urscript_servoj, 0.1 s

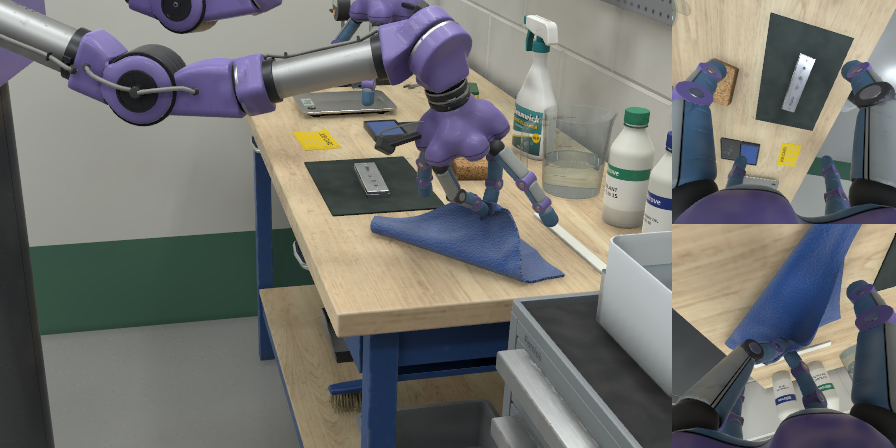R joints 61 7 43 49 -102 -17, 864 -291 987, 35 21 -92, 65 65 39, 1, tips 0 -8 179, 116 0 177, 0 13 179, -116 0 177. L joints 66 -19 49 60 -158 152, 736 47 1086, 0 0 -100, -34 -94 0, 195, tips 0 110 179, 110 0 179, 0 -110 179, -110 0 179. Camera 634 -1605 1494, 1 92 -38, 100 0 1
servoj([1.0657, 0.1292, 0.7482, 0.8612, -1.7839, -0.2904]) # right
rq_move(254) # right
set_thumb([0.000, -0.008, 0.179]) # right
set_index([0.116, 0.000, 0.177]) # right
set_middle([0.000, 0.013, 0.179]) # right
set_ring([-0.116, 0.000, 0.177]) # right
servoj([1.1558, -0.3277, 0.8614, 1.0531, -2.7574, 2.6558]) # left
rq_move(0) # left
set_thumb([0.000, 0.110, 0.179]) # left
set_index([0.110, 0.000, 0.179]) # left
set_middle([0.000, -0.110, 0.179]) # left
set_ring([-0.110, 0.000, 0.179]) # left

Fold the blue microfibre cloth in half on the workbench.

servoj([1.1554, 0.1598, 0.5443, 0.8244, -1.5188, -0.3751]) # right
rq_move(255) # right
set_thumb([0.000, 0.014, 0.165]) # right
set_index([0.115, 0.000, 0.177]) # right
set_middle([0.000, -0.017, 0.159]) # right
set_ring([-0.115, 0.000, 0.177]) # right
